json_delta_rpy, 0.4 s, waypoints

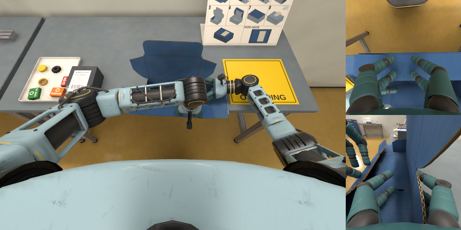R 488 -108 850, 9 95 -29, 100 -8 4, 41, tips 19 -28 131, 19 29 131, -19 29 131, -19 -27 130. L 375 -63 862, 21 -2 -98, 8 100 0, 30, tips 19 23 131, 19 -23 131, -19 -22 131, -19 22 130. Base. Head 0 66. Camera 105 0 1420, 41 0 -91, 0 -100 0

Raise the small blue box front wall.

{"right": {"position": {"x": -0.2, "y": -1.1, "z": -8.1}, "rotation": {"roll": -0.8, "pitch": -0.3, "yaw": 0.2}, "grip": 0.22, "thumb": {"thumb_x": 0.0, "thumb_y": 0.1, "thumb_z": 0.0}, "index": {"index_x": 0.0, "index_y": -7.2, "index_z": -1.0}, "middle": {"middle_x": 0.0, "middle_y": -3.5, "middle_z": -0.8}, "ring": {"ring_x": 0.0, "ring_y": -7.1, "ring_z": 1.0}}, "left": {"position": {"x": -4.6, "y": 13.4, "z": -0.2}, "rotation": {"roll": -0.4, "pitch": -0.8, "yaw": 1.3}, "thumb": {"thumb_x": 0.0, "thumb_y": -0.5, "thumb_z": 0.0}, "index": {"index_x": 0.0, "index_y": 0.1, "index_z": 0.3}, "middle": {"middle_x": 0.0, "middle_y": -1.9, "middle_z": 0.2}, "ring": {"ring_x": 0.0, "ring_y": 6.5, "ring_z": 3.3}}, "base": {"forward": 0.1, "left": 0.0, "turn_left": 0.0}}
